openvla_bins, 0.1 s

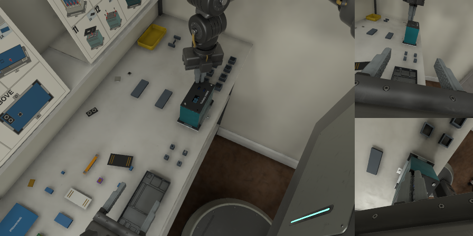R 72 -130 800, -2 51 86, 98 -17 12, 5. L -92 188 586, 45 -68 58, 89 40 -22, 84. Base. Camera 1585, 2 -51 -86

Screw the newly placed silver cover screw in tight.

128 128 128 128 128 128 44 128 128 128 128 128 128 194 128 128 128
